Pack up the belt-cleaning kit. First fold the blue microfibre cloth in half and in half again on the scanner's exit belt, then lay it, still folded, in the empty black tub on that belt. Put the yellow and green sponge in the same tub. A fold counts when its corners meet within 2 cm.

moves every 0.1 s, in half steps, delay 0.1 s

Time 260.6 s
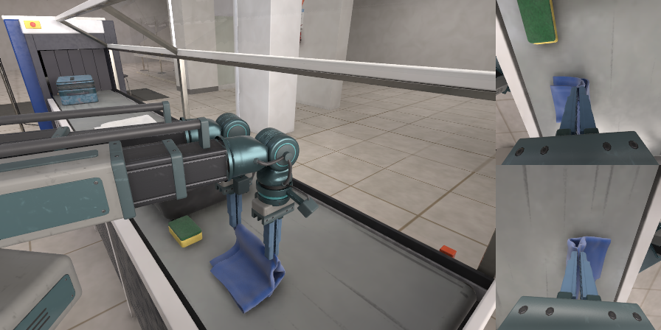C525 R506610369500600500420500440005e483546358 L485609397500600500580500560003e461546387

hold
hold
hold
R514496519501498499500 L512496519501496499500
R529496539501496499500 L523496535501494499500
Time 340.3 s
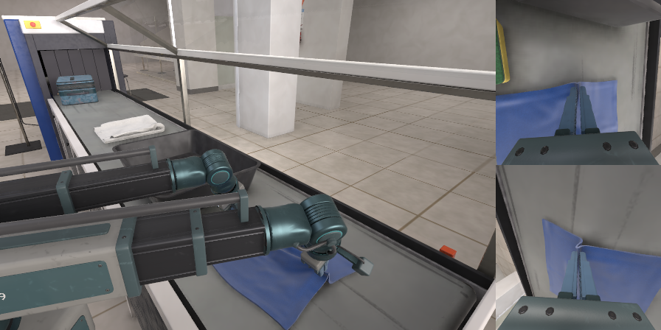C525 R536622375521585548434548443003e498568338 L487621424522585548566451557005e450568384

R511454528527488479500 L487456503525488480500
R512452529525488477500 L487454503524488479500
R512450532525488477500 L487452503523488477500
R512448535524490476500 L487448503524488476500
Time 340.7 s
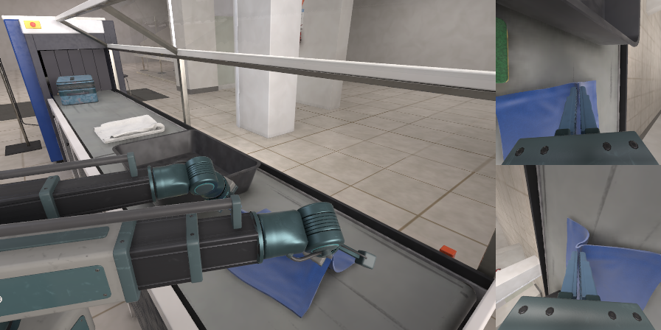C525 R538614380528573562446566447003e496568336 L485614425528573562554434552005e444568377

R511446536524490476500 L487446503524488476500
R510444539523488474500 L489446502521490476500
R512442538522488473500 L489444502520490474500
R510440539522490473500 L489442502520490474500
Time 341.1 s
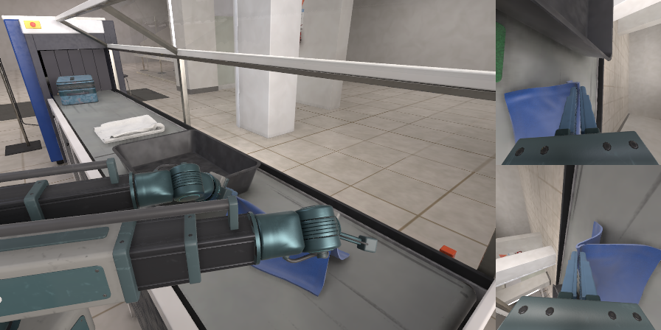C525 R541603388534556576463582455003e495568335 L482603425534556575537418544005e438568370

R510440542522492473500 L489440502520490474500
R509446537517494477500 L490448501517492477500
R505458527513494481500 L493460501513496481500
R502472514508496488500 L496474501508498488500
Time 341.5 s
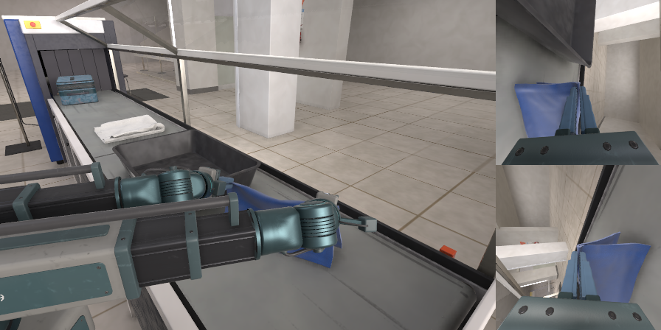C525 R544592397538538584483592466003e495568338 L480592426538538584518408534005e433568365

L497486500
hold
hold
hold
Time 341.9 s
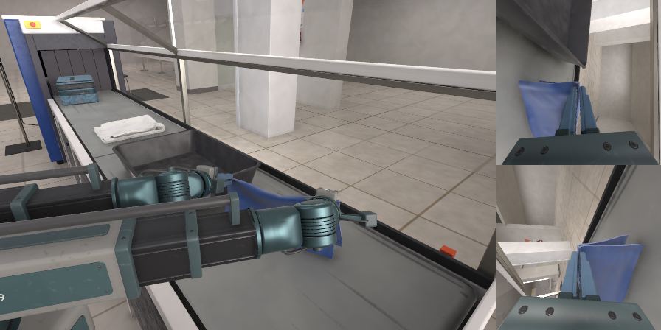C525 R544591397538536585485593467003e495568338 L480591426538536585516407533005e432568365

hold
hold
hold
hold
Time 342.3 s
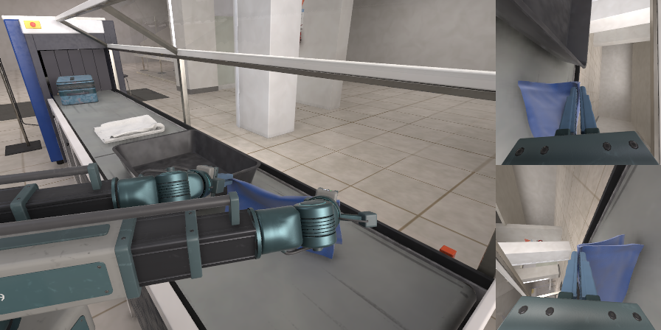C525 R544591397538536585485593467003e495568338 L480591426538536585516407533005e432568365

hold
hold
hold
hold
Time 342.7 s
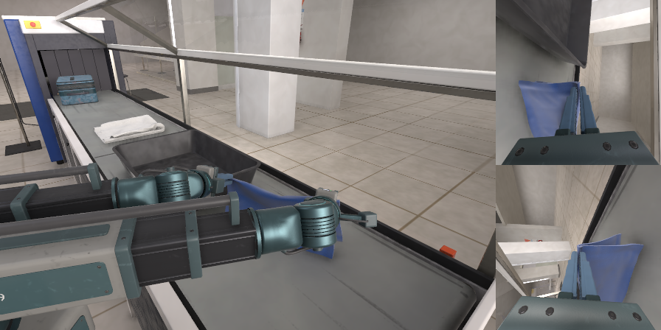C525 R544591397538536585484593467003e495568338 L480591426538536585516407533005e432568365

hold
hold
hold
hold
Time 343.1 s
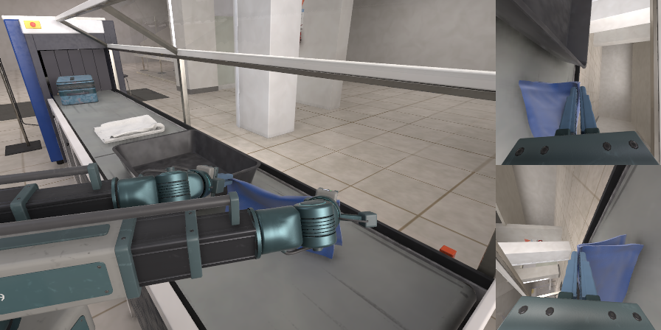C525 R544591397538536585484593467003e495568338 L480591426538536585516407533005e432568365

hold
hold
hold
hold
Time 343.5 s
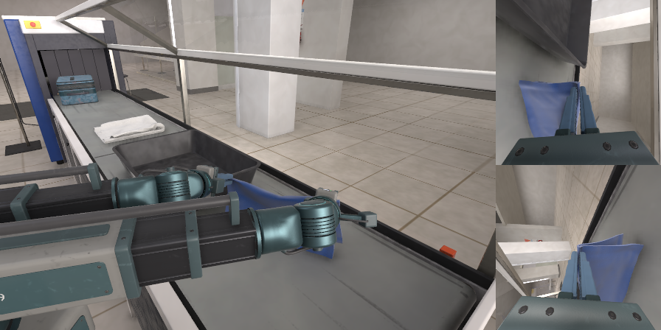C525 R544591397538536585484593467003e495568338 L480591426538536585516407533005e432568365

hold
hold
hold
hold
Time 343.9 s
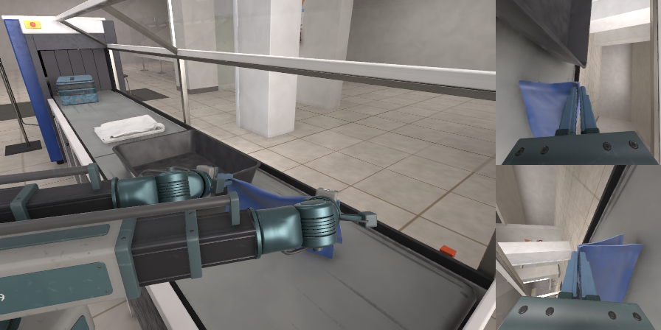C525 R544591397538536585484593467003e495568338 L480591426538536585516407533005e432568365

hold
hold
hold
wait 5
R489516478490500504500 L487520477490500504500
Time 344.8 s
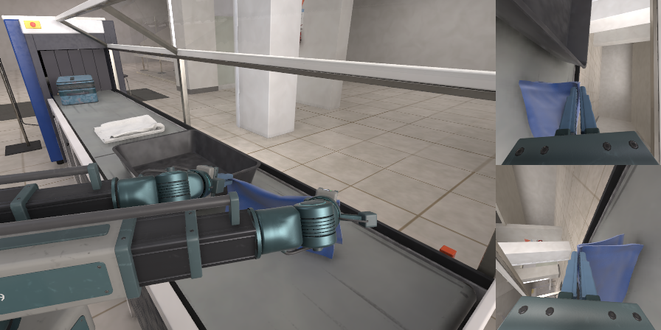C525 R544591397538536585484593467003e495568338 L480591426538536585516407533005e432568365

R479540455481500509500 L476542455480500510500
R474550443475500511500 L472550444475500511500
R474552443472500511500 L475552445474500513500
R472554444471500512500 L475554445471500512500
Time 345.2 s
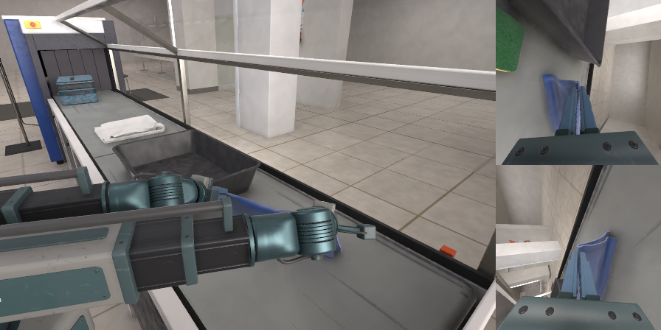C525 R540600388535550579479587455003e493568334 L476600417535550579521414546005e430568361

R472554444469500514500 L474554443471500512500
R474554443469500514500 L472554444469500514500
R474552443469500514500 L474552443468500515500
R472550442467500514500 L472550442468500515500
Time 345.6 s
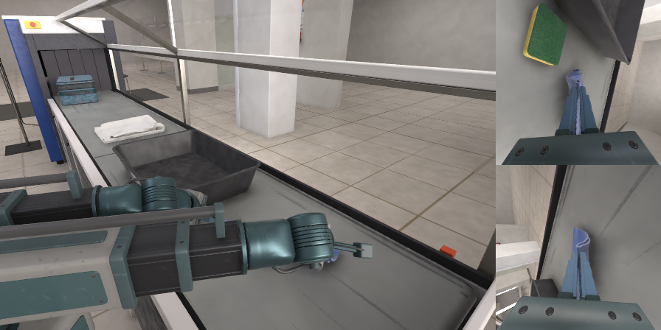C525 R534611376530569566471573437003e491568330 L471611405530569566529428563005e428568357

R472548442465500515500 L471548440467500514495
R473544439465500515500 L471544440465500515500
R473540439465500515500 L473540439466500516500
R470534436468500515500 L471536437468500515500
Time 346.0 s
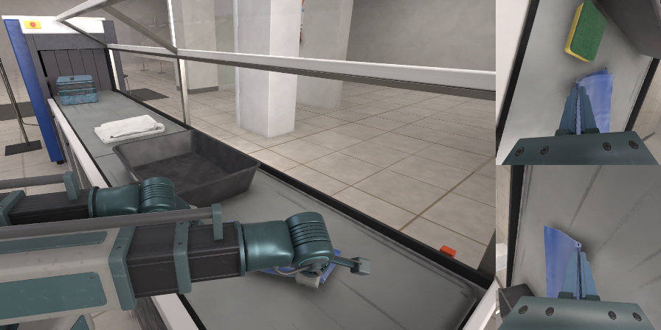C525 R529622363521586547465552422003e490568329 L465622392521586547536449578005e427568356

R471528437469500514500 L471530437469500514500
R478520450475500511500 L475520450474500510500
R485512468481500509500 L485512468481500509500
R492504485488500505500 L492504485488500505500
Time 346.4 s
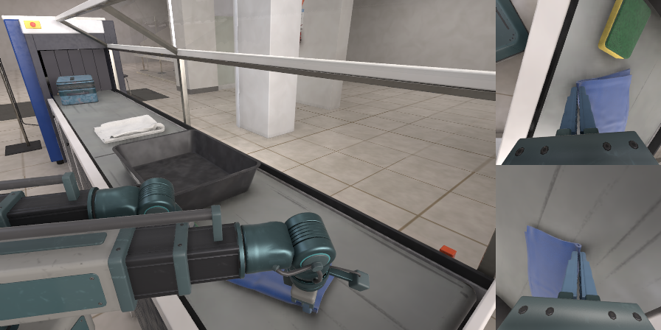C525 R523628351512595528461531413003e490568329 L459628380512595528540470586003e427568356

hold
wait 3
R497498500500500500527 L497498500500500500527
hold
hold
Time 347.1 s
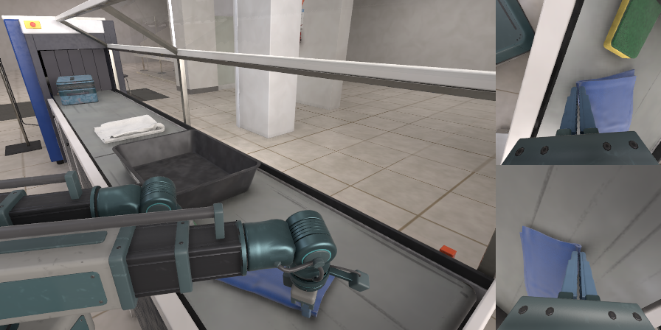C525 R523628351512596526460529413003e491568330 L459628379512596526540472587003e427568356

R499496499
hold
hold
hold
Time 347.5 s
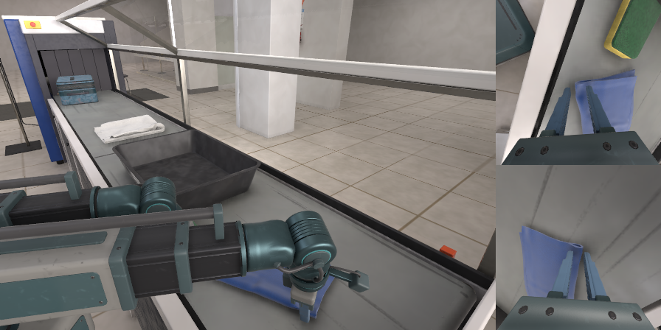C525 R523628351512596526460529413028e491568330 L459628379512596526540472587030e427568356

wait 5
R500496500
hold
hold
hold
R497492500 L500492500
R499478501e500482503 L500478500e501482499
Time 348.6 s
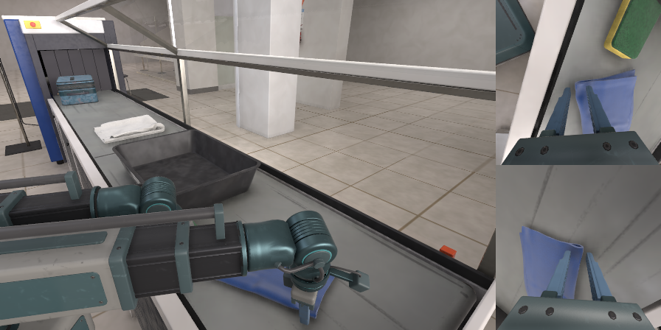C525 R523628351511596526460529413030e491568330 L459628379512596526540472587030e427568356

R499462501e501466501 L499462499e501466499
R499450499e500458500 L497452500e500458497
R499450499e500454500 L497450500e500454500
R497460500e501462501 L497460500e500462500
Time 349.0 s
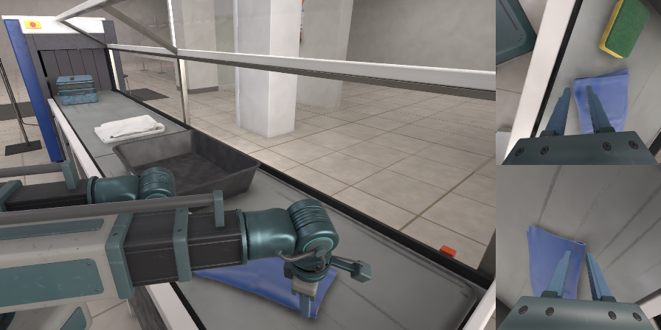C525 R523621351512596526460529413030e491559330 L459621379512596526540472587030e428559356

R497476500e501480501 L499478499e501480499
L500492500
R500498500
hold
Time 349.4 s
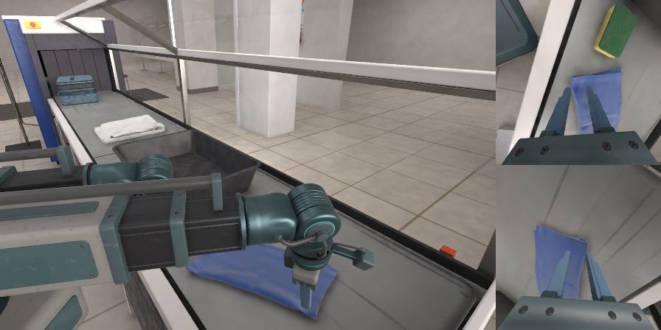C525 R523617351511596526460528413030e491557330 L459617379512596526540472587030e428557356

hold
R502498509497500500500 L502498509496486498500
R509500519494500502500 L507500520492470494500
R513500523494500502500 L511502525489464494500
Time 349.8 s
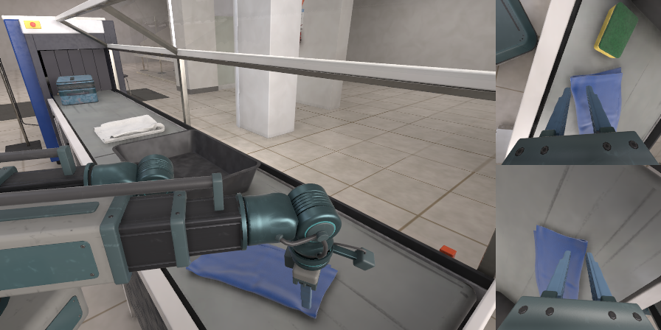C525 R524617352511596525460527412030e492557332 L460617380511596525534473590030e429557359

R511500522494500502500 L510500523489464494500
R510500520494500502500 L510500523490464495500
R511500522494500502500 L510500523490464495500
R511500522494500502500 L510500523490464495500
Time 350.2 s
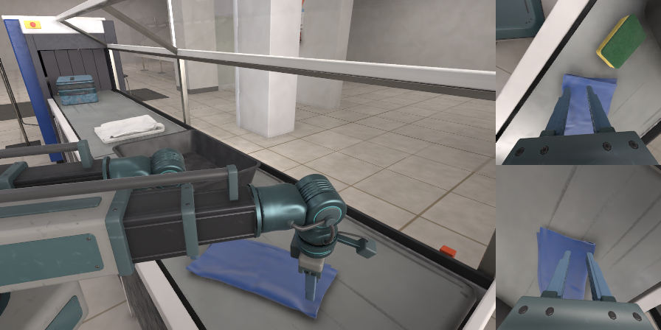C525 R526618356509597521460523411030e496556337 L462618385509597520510479597030e432556364

R511500522494500502500 L509500522492464497500
R511498522494500502500 L510500523492464497500
R511498522494500502500 L510500523492464497500
R509498522494500502500 L510500523492464497500
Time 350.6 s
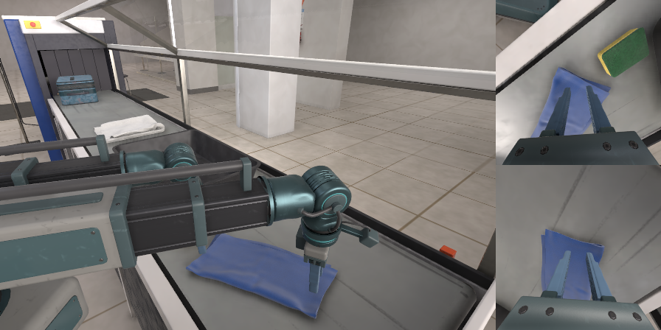C525 R529618361507598516459518410030e500556344 L465618390507598516483485597030e437556371

R510498520494500502500 L510500523492464497500
R510498520494500502500 L510498523493464498500
R511498522494500502500 L510498523493464498500
R511498522494498502500 L511498522493464498500
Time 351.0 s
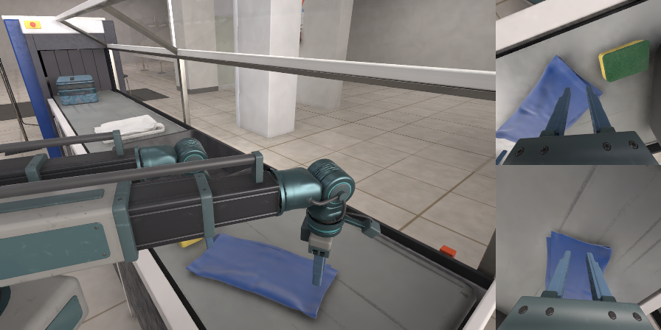C525 R532619366505599512459513410030e504557350 L467619395505599512457491590030e441557378

R511498522494498502500 L510498523492464499500
R511498522494500502500 L510498523492464499500
R511498522494500502500 L509498522492464499500
R512496519494500502500 L510498520494464500500
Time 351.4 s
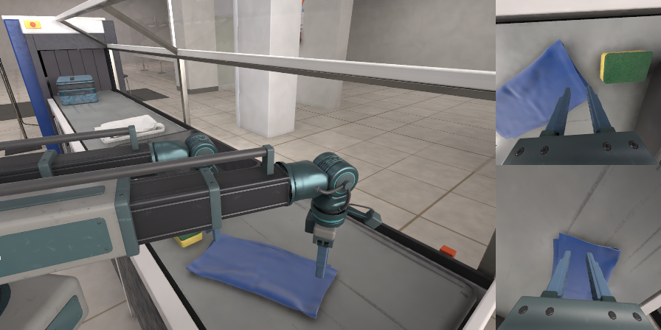C525 R534619371503600507459508409030e509556357 L470619400503600507434497575030e445556385

R510496520494500502500 L510498523494464500500
R510496520494500502500 L510498523493464501500
R510496520496500501500 L509498522493464501500
R509496516496500501500 L509496516496472501500
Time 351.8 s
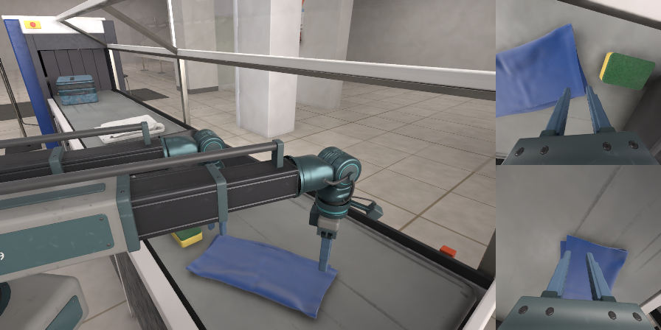C525 R537620375501600503459503409030e513557363 L472619405501600503416500555030e449557392

R505496512 L505496512497480503500
L500496506499490501500
R499496501500500500500 L499496501
hold
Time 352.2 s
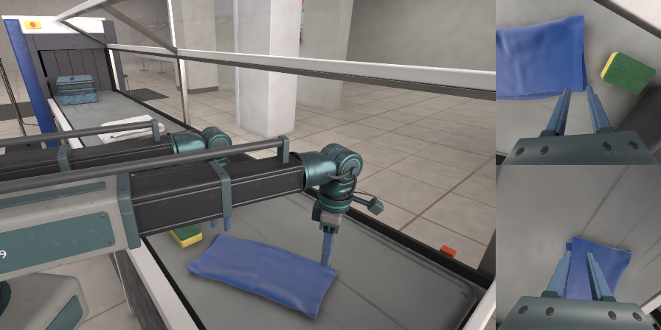C525 R539620378500600500459500409030e515557367 L474620408500600500409500541030e451557396

R499496499
hold
hold
R501496504
R504496507
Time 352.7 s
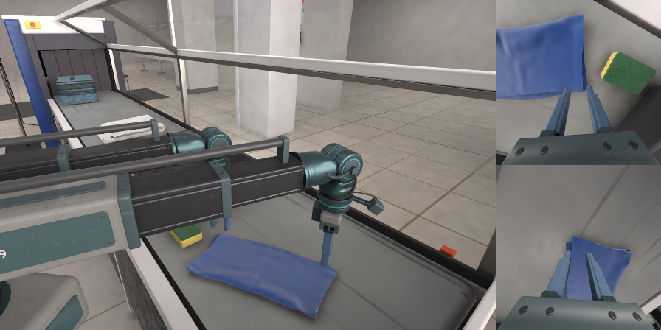C525 R539620378500600500459500409030e515557367 L474619408500600500409500541030e451557396

R502496506
hold
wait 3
R499500499 L499500499
R499514499e503518500 L499514499e500518500
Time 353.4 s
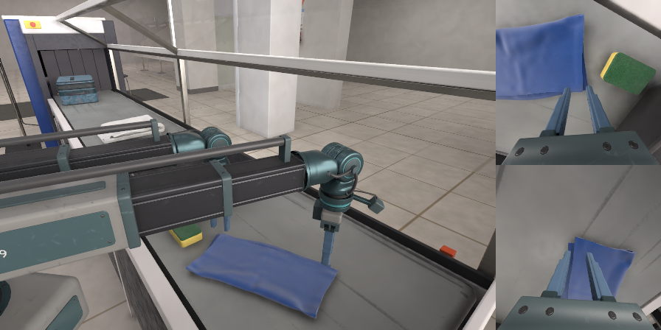C525 R539620379500600500459500409030e516557368 L474620408500600500409500541030e451557396

R500530500e501534501 L499530499e500534500
R500540500e501542501 L497540500e500542500
R499536499e501542501 L497538500e500542500
R497524500e500528500 L497526500e501528501
